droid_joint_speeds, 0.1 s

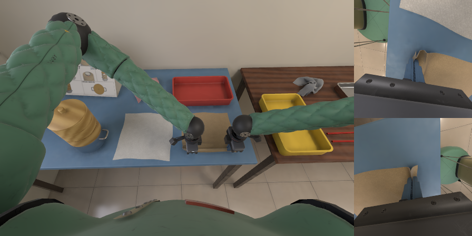R joints 79 59 -124 131 55 -62 -10, 459 -265 16, -1 1 -100, -100 -4 1, 2. L joints 87 12 -129 120 65 -58 30, 451 -67 17, -1 0 -100, 100 5 -1, 2. Torso joints 805. Base. Head 0 55. Camera 135 -5 752, 57 0 -82, 0 -100 0

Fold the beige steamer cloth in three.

[0.09, -0.01, 0.04, -0.02, 0.27, -0.07, -0.13, 0.98, 0.07, 0.06, 0.06, 0.01, 0.24, 0.04, -0.17, 0.99, 0.001, 0.000, 0.000, 0.00, 0.00, 0.00]
